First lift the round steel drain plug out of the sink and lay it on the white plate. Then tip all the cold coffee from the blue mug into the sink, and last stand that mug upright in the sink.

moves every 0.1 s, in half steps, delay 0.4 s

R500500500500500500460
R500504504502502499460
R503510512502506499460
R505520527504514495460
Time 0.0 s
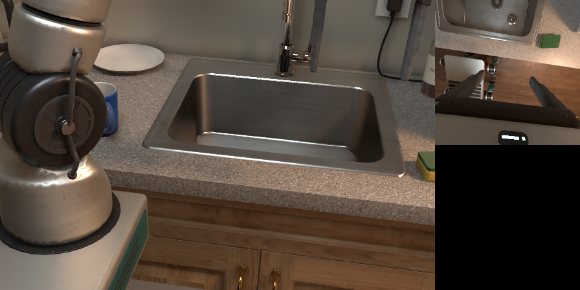C530 R558584455496600499598504483128e482491418

R506532543506522491463
R508544559510530486500
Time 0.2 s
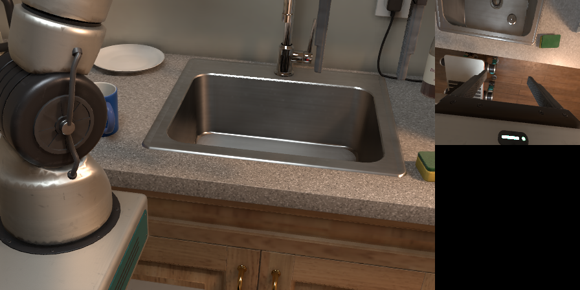C530 R559584455496600499598504483105e482491418

R509554572512536485500
R511560578514540482500
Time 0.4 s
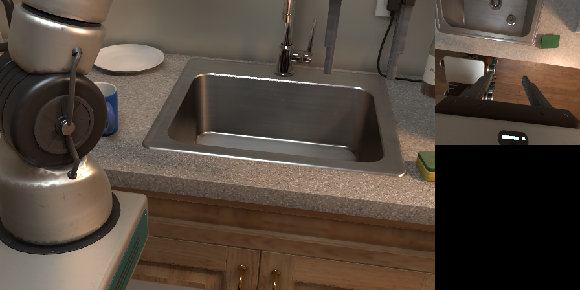C530 R559584456496600500598504481074e482491419

R509564579514542482500
R511568578514544482500
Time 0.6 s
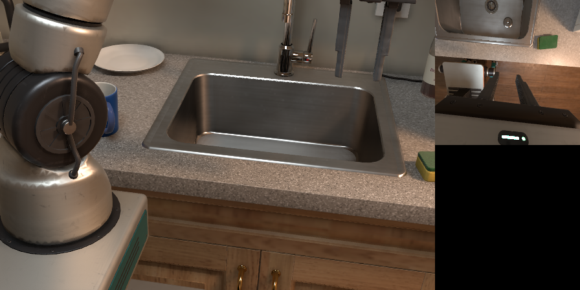C530 R559587460499600502597502475048e482491420

R510570576514544482500
R511572578516544481500
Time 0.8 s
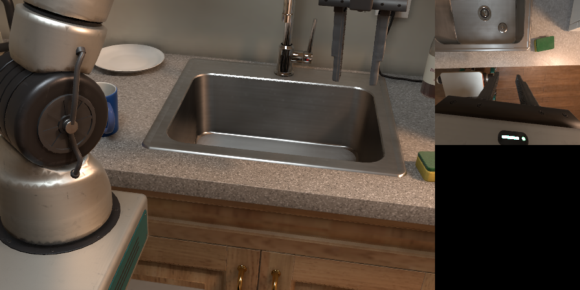C530 R560592466503600505594499465048e482492422

R511574575516544481500
R513572574516544481500
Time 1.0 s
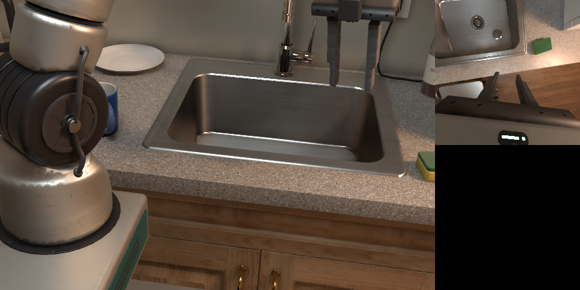C530 R560597472509599508589495454048e482493424

R514572571516544481500
R513572570516544481500
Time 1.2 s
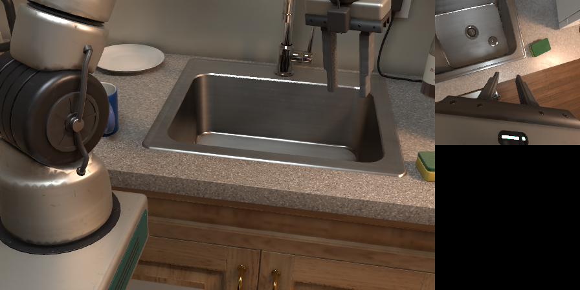C530 R561603478515598510582493443048e482494428

R513572567516544481500
R513572567516544481500
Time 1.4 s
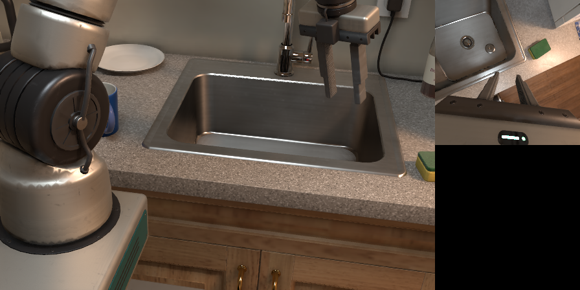C530 R562609484522597512573492433048e482496433

R513574567514544482500
R513576567514542482500
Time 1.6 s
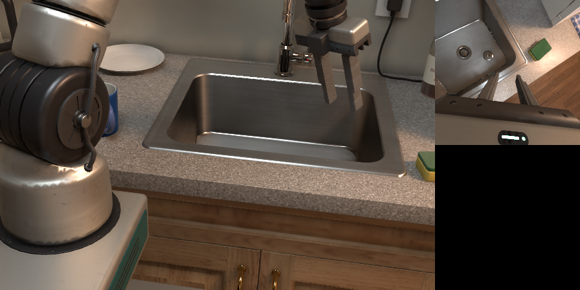C530 R563615490529595513564491424048e482499440

R513580567516542481500
R511582564516544481500
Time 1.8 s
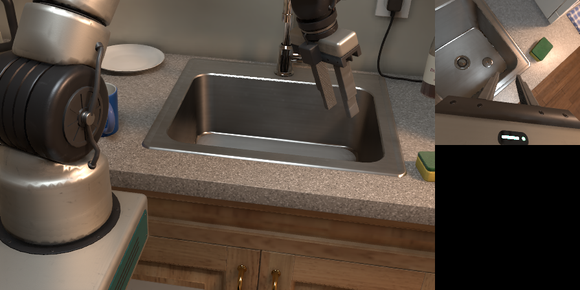C530 R564621496535593513553492416048e480503447

R506582560516544481500
R504584556514542482500
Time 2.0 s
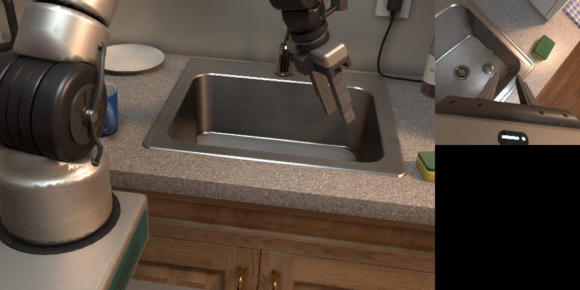C530 R565627501541590512542493409048e477509455

R502592553513538483500
R501602551510530486500
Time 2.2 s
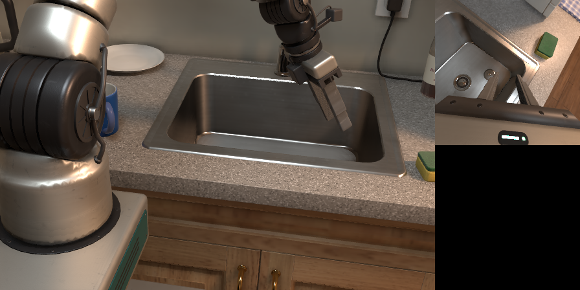C530 R566634506547588510530495405048e474517464

R502612548507522489500
R501612544505514492500
